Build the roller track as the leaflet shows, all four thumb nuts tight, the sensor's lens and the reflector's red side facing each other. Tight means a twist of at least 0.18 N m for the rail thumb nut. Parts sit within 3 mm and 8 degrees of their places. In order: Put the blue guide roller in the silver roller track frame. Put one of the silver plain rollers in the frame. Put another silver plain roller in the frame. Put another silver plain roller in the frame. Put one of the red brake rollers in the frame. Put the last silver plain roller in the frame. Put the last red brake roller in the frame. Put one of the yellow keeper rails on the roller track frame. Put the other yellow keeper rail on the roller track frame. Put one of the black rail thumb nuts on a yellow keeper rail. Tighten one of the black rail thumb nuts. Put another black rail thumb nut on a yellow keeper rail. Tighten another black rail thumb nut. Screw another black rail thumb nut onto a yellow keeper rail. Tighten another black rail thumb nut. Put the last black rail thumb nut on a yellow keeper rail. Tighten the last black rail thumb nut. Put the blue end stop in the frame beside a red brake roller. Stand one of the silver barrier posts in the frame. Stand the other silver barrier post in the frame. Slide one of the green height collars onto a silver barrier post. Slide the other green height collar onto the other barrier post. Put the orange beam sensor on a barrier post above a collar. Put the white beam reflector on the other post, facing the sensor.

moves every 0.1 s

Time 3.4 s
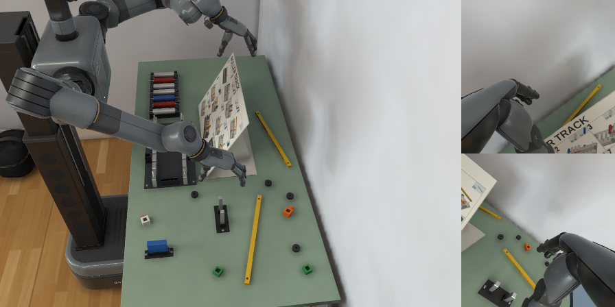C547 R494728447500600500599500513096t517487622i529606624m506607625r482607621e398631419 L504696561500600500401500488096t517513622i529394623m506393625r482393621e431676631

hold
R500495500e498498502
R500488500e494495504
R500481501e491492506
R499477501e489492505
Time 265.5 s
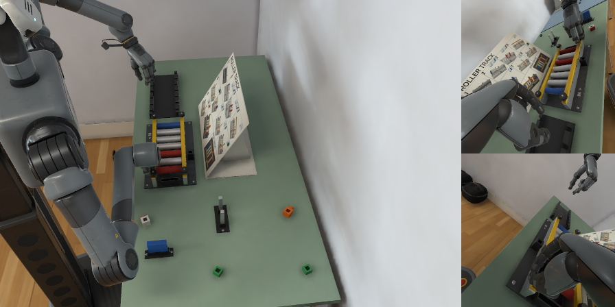C547 R430767484499600500486500599001t522543621i524555622m506566624r486543557e433725372 L412743583501600499419501558014t517475624i525433625m506456575r487459566e333642569

Rt497510496i500497499m500491497 L504501500
Rt496508497i500498500m500493498
Ri500499500 Lt500504500i500494501m500500504
Lt500515502i502483502m500495522
Rt497509497i500498500 Lt500529501i503469501m500473543
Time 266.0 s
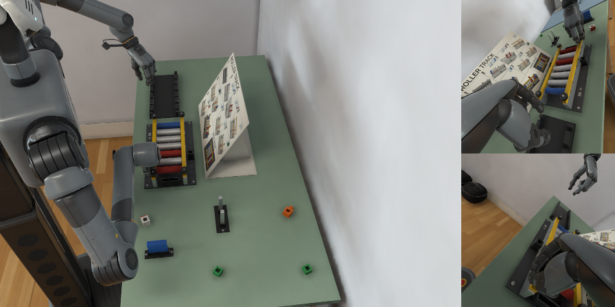C547 R430767484499600500486500599002t522541621i524555622m506565625r486543556e432725372 L413743583501600499419501558021t517479624i526426626m506456581r487459566e333642569

Rm500492497 Lt500532499i503469498m500448545
Lt500525496m500444528
R509499501500501498500t497510496i500497499m500491497 Li501490497m500460508
Lm500481499
Lm500493499
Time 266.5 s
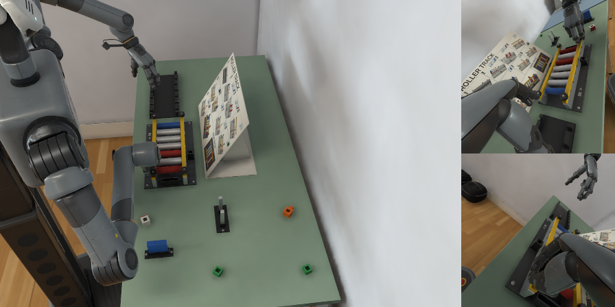C547 R430767484499600500487500599002t522542621i524555623m506566625r486543556e432725372 L413743583501600499419501558096t517512622i529395624m506396625r487459566e333642569

Lm500497500
Rt496503498i500502500m500494497r500499502
Rt495491501i501510501m500501499r500499505
Rt495482502i501515502m500505500r500497507
R508500501t494481502i501514502m500505500r500498507
Rt491480502m500505500r500500506
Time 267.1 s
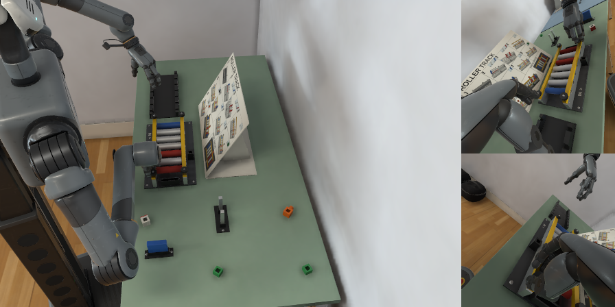C547 R431767484500600500487500599023t521529623i525568625m506569625r487540563e432725372 L413743583501600499419501558096t516513622i529394623m506393625r487459566e333642569

Rt493487500m500502500r500500504
Rt498497500
R499498500t501502500
R500490499t502504500
R504482496t502503500
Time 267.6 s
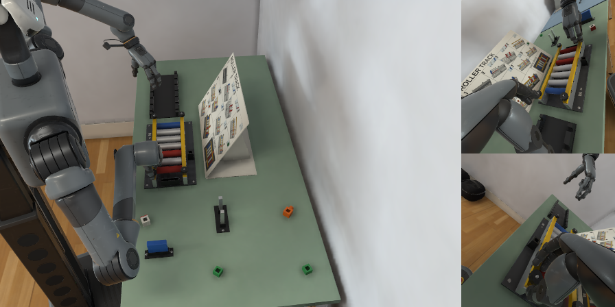C547 R432765484500600500488500599034t516521623i526571625m506571625r487540567e433725372 L414743583501600499419501558096t516513622i529394623m506393625r487459566e333642569

R520483483500501500500
R536487469500503500500
R543490461500503501500
R545492459500503501500
R545492458500503500500
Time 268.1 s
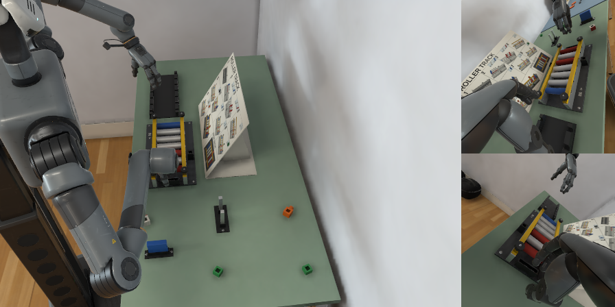C547 R450758468500600501491499600033t517522623i526571625m506571625r487540567e437711357 L414743583501600499419501558096t516513622i529394623m506393625r487459566e333642569

R544492458499503500500
R542491457499503500500e500457473
R542491456500503500500e497457476
R540491454500503500500e496456480
R539490453499503500500e495458484
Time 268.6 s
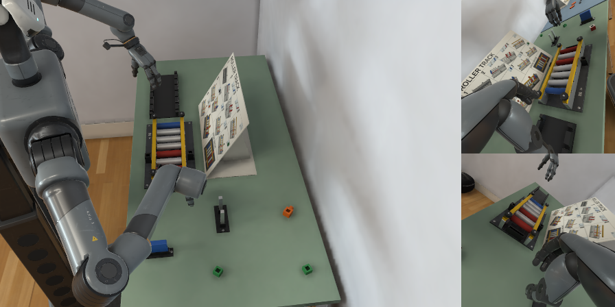C547 R472753444500600500496500600033t517522623i526571625m506571625r487540567e437686342 L414743583501600499419501558096t516513622i529394623m506393625r487459566e333642569

R537490453499504500500
R535490452500504500500
R533490450500504500500
R530489448499504501500
R527489448499504501500
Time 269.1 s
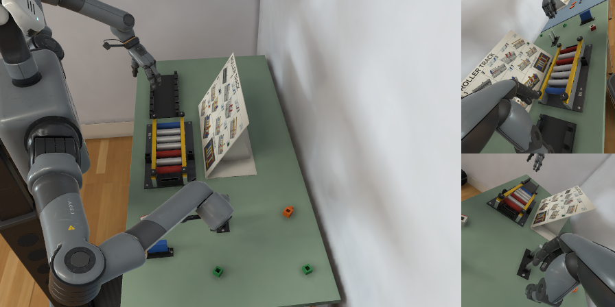C547 R491747417500600500503500600033t517522623i526571625m506571625r487540567e431670337 L414743583501600499419501558096t516513622i529394623m506393625r487459566e333642569

R523489450500504500500
R518491456499503500500
R513493464499502501500
R509495475499502501500
R505497485
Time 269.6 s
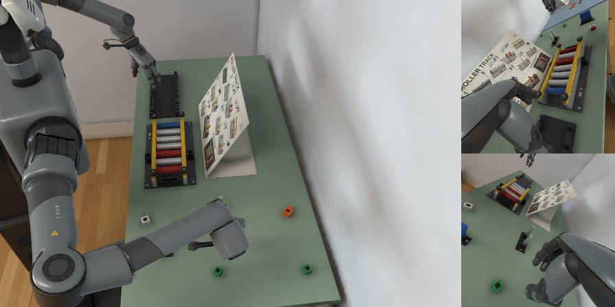C547 R500743397501600500508500600033t517522623i526571625m506571625r487540567e425671334 L414743583501600499419501558096t516513622i529394623m506393625r487459566e333642569

R502499493
hold
hold
hold
L503501490500501500500t500495502i499505501m500506500
L507502478500503500500t500489502i499511501m500511500
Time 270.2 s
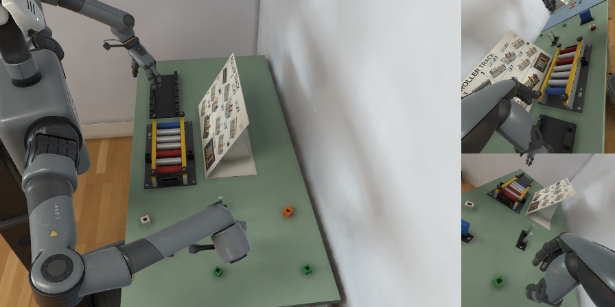C547 R501742394500600499509501600033t517522623i526571625m506571625r487540567e425671334 L414743583501600499419501558096t516513622i529394623m506393625r487459566e333642569

L513503462500505500500t500489502i499511501m500512500
L517504449500506500500t500489500i499512500m500512500
L519505442500507500500t500489500i499512500m500512500
L519505440500507500500t500490500i499512500m500512500
L519505440500507500500t500488500i499512500m500512500
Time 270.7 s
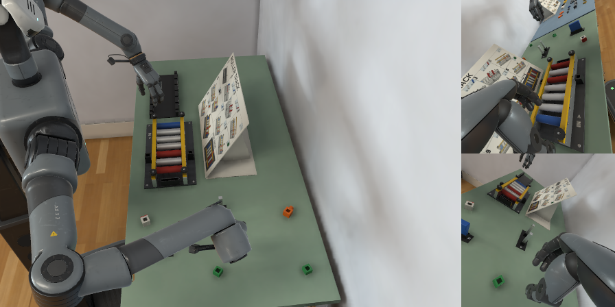C547 R501742394500600499509501600033t517522623i526571625m506571625r487540567e425671334 L423746555500600499426501568064t517495624i527415625m506413625r487459566e336645571

L519505441500508499500t500488500i499512500m500512500
L518506441500508499500t500490500i499512500m500512500
L516506442500507499500t500491500i500505500m500511500
L513504452500506500500t500491500i499506500m500505500
L509503463500505500500t500501500i500502500m500501500e515527506
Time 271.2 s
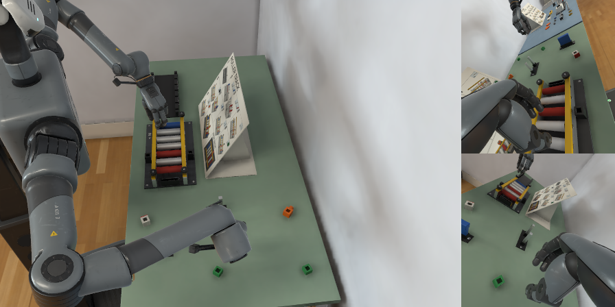C547 R501742394500600499509501600033t517522623i526571625m506571625r487540567e425671334 L431748524500600499436501577035t517480624i526428625m506430625r487459566e346658577

Re500498500 L507504468500505499500t500496499i499506499m500503499e507538503
L507504467500505499500t500498500i500501500m500502500e505548500
L510504456500505500500t500495499i500502499e517555497
L513505445500507500500t501489498i500505499m500504499r500500498e531554494
L513506440500508500500t500499500i500501500m500501500r500500501
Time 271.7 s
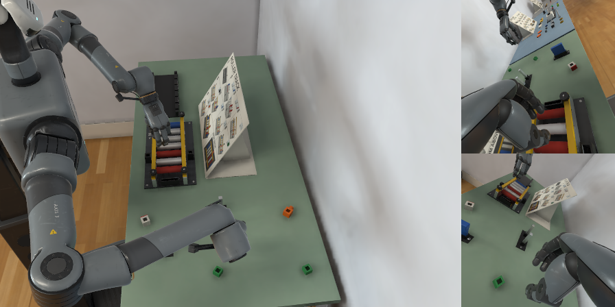C547 R500742394500600499509501600033t517522623i526571625m506571625r487540567e425670334 L436750502500600499445501583026t517475623i525433624m506432624r487459566e355683576

L513506439500509499500t500494499i500502500m500503499r500500499
L511506438500509499500t500504501i500496501m500498501r500500502
L509506438500509499500
L508506438500509500500
L507506439500509500500i500499500
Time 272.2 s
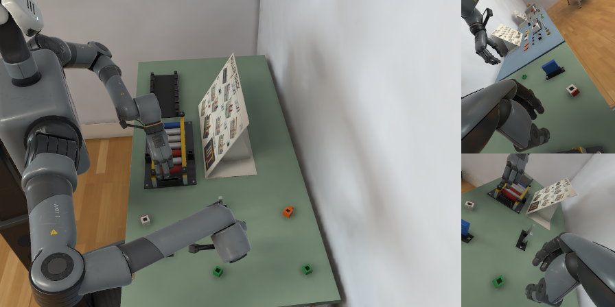C547 R501742394500600499509501600033t517522623i526571625m506571625r487540567e425670334 L442753468501600499459501591026t517475623i525432625m506432625r487459567e380706563

L506506439500509499500
L505506438499509499500
L503506438499509500500
L502507439499510500500
L501507440499510499500
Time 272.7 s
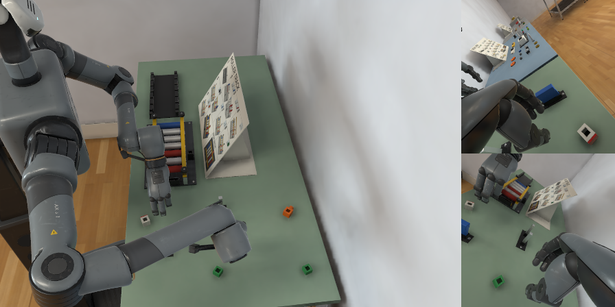C547 R501742394500600499509501600033t517522623i526571625m506571625r487540567e425670334 L444757435500600499476501597027t517475623i525431625m506432625r487459567e402715539

L500507443500509499500
L500506452500507499500
L500506463499506500500
L500509480
L500510495
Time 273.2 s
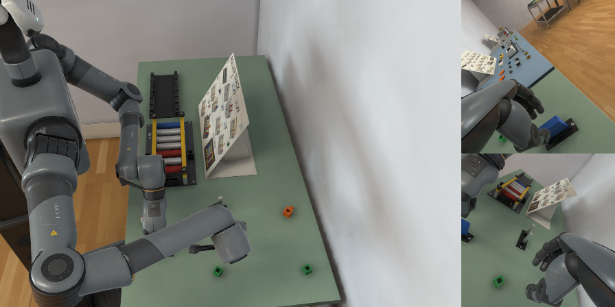C547 R501742394500600499509501600033t517522623i526571625m506571625r487540567e425670334 L444761411500600500488500599027t517475623i525431625m506432625r487459567e411715520

hold
L500502502
hold
hold
hold
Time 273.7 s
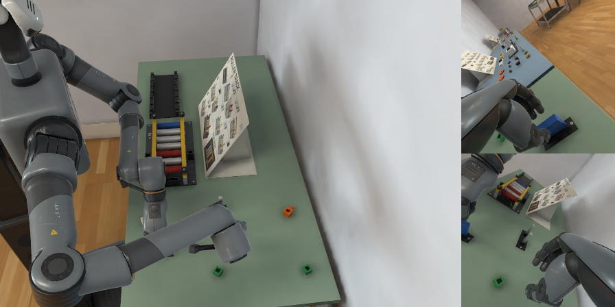C547 R501742394500600499509501600033t517522623i526571625m506571625r487540567e425670334 L444762412501600499488501599027t517475623i525431625m506432625r487459567e410716520

L500500500
hold
L499499501
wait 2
L500501500
L501505500
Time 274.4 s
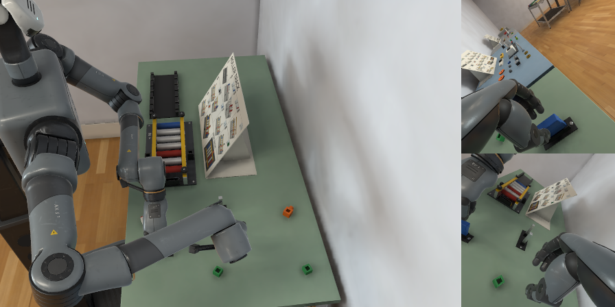C547 R501742394500600499509501600033t517522623i526571625m506571625r487540567e425670334 L444762412501600499488501599027t517475623i525431625m506432625r487459567e410716520

L501510500500500499500
L501514501
L500515501
L500512500
L500508500
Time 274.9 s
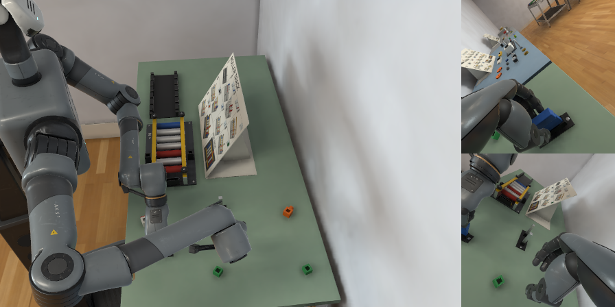C547 R501742394500600499509501600033t517522623i526571625m506571625r487540567e425670334 L444769412501600499488501599027t517475623i525431625m506432625r487459567e409718519

hold
L500501500
Lt500497500i500502500m500503500
Lt500495500i500505500m500505500
Lm500505500
Lt500496500i500505500m500506500
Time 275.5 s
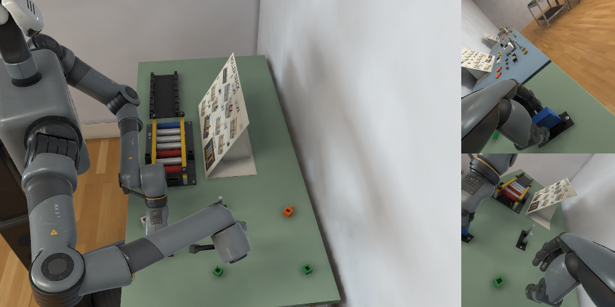C547 R501742394500600499509501600033t517522623i526571625m506571625r487540567e425670334 L445770412502600499488501599019t517471623i525435625m506436625r487459567e409718519

Lt500497500i500505500m500506500
Lt500497500i500505500m500506500
Lt499501500i500505500m500501500
Lt500496499i500502499m500503498r500500499
Lt501485496i500505498m500507497r500500497
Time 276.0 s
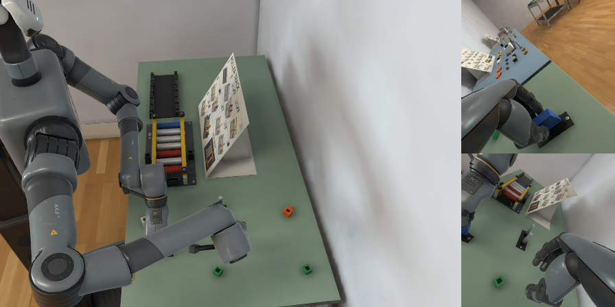C547 R501742394500600499509501600033t517522623i526571625m506571625r487540567e425670334 L444770412502600499488501599014t517471624i525441625m506440625r487459567e409718519

Lt503475491i499509496m500511494
Lt503474490i499511496m500512494r500500497
Li499512496m500513494r500500497
Lr500500497
Lr500500497
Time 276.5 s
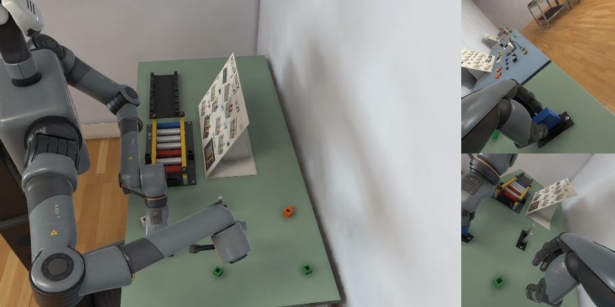C547 R501742394500600499509501600033t517522623i526571625m506571625r487540567e425670334 L445770412502600499488501599010t517467623i525440624m506441625r487459563e409718519

Li499513495m500514494r500500497
L500498500
L500489500r500499497
L500478503
L500471518
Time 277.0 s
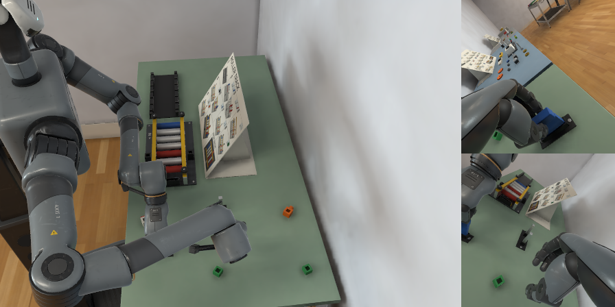C547 R501742394500600499509501600033t517522623i526571625m506571625r487540567e425670334 L445765412502600499488501599010t517467623i525440624m506441625r487458558e409717520

L500470535r500499498
L500478550
L500488560
L500495564
L500498565
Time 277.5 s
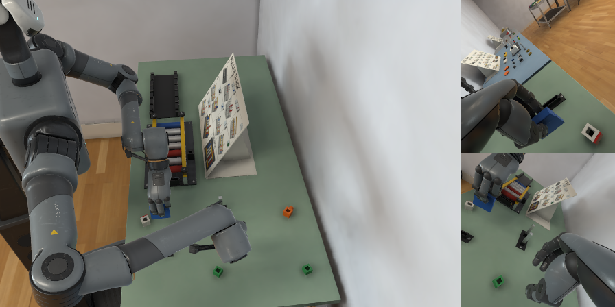C547 R501742394500600499509501600033t517522623i526571625m506571625r487540567e425670334 L445756439502600499488502599010t517467623i525440624m506441625r486457556e403711543

L500500565
L501501564
L501503563
L500505561
L500508550
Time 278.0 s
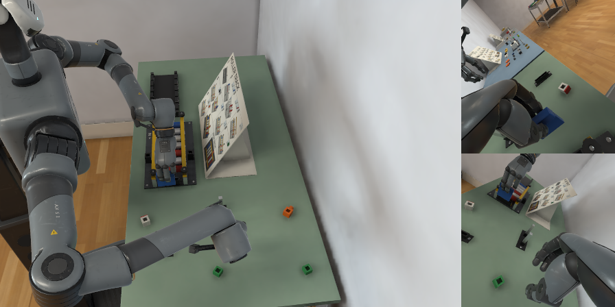C547 R501742394500600499509501600033t517522623i526571625m506571625r487540567e425670334 L445757473502600499488501599010t517467623i525440624m506441625r486457556e386700564

L501512537
L501514519
L500512506
L500507500
hold
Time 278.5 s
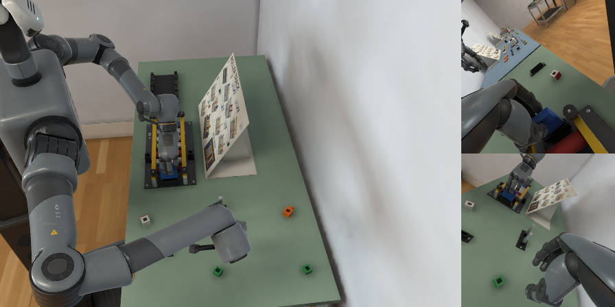C547 R501742394500600499509501600033t517522623i526571625m506571625r487540567e425670334 L446763483502600499488501599010t517467623i525440624m506441625r486457556e381698567

hold
L499500500
hold
hold
L499501499502502499500
L499502498503504498500
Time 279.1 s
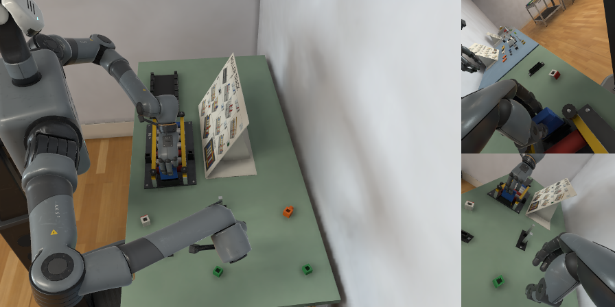C547 R501742394500600499509501600033t517522623i526571625m506571625r487540567e425670334 L445763483503600501490499600010t517467623i525440624m506441625r486457556e381698567

L499502498502503498500
L500502500
L500504500
L500507500
L500510500
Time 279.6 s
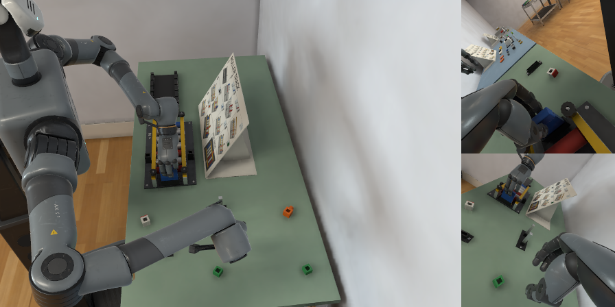C547 R501742394500600499509501600033t517522623i526571625m506571625r487540567e425670334 L445765482504600502492498600010t517467623i525440624m506441625r486457556e382699566

L499514500
L499512500
L499509501
L500505501
hold
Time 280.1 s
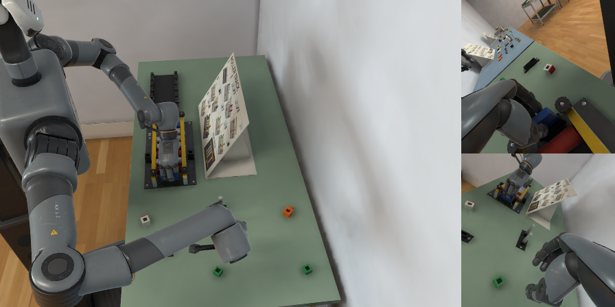C547 R501742394500600499509501600033t517522623i526571625m506571625r487540567e425670334 L446770482504600502492498600010t517467623i525440624m506441625r486457556e382701565

L499501500
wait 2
Rt500497501i501505501m500496498
Rt499486502i501516502m500484487
Rt500474501i502524501m500474470
Rt501471499i503528498m500477461
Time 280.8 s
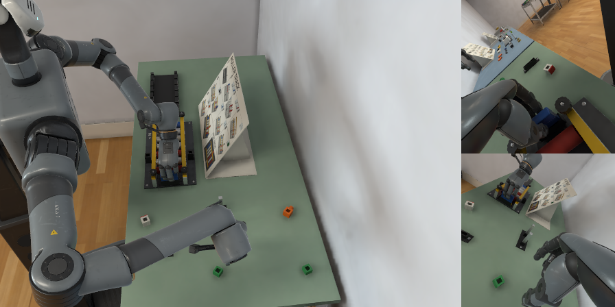C547 R501742394500600499509501600044t516510625i527586627m506555611r487540567e425670334 L446770482504600502492498600010t517467623i525440624m506441625r486457556e382701565

Rt501477497i502520497m500488468
Rm500497480
Rm500500490
hold
hold
Rm500500499
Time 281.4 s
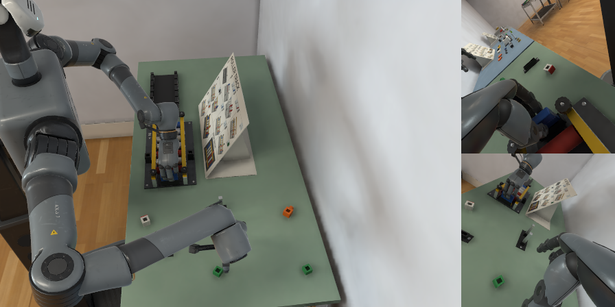C547 R501742394500600499509501600071t517487622i529605624m506544575r487540567e425670334 L446770482504600502492498600010t517467623i525440624m506441625r486457556e382701565

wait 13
Lt503478492i499512496
Lt502489497i500506498m500506497
Lt500501500i500499500m500500501
Lm500499500
Lt500501500i500498500m500498500
Lt500501500i500498500m500498499
Lt500503500i500497500m500497500
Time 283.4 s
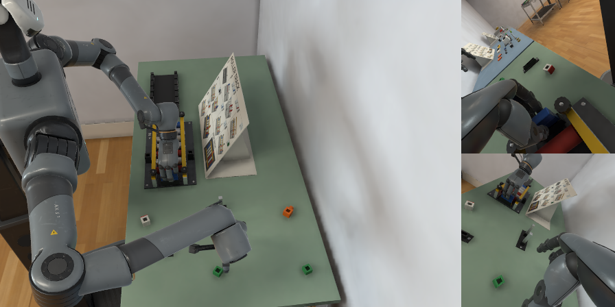C547 R501742394500600499509501600071t517487622i529605624m506544575r487540567e425670334 L445770482504600502492498600015t517470623i525438625m506439625r486457556e382701565

Lt500505500i500495500m500494500r500501504
Lt500503500m500495500r500503506
Lt500501500r500502508
Rt500503501i500498501
R500500502t500512502i499489502 L500493500r500500505
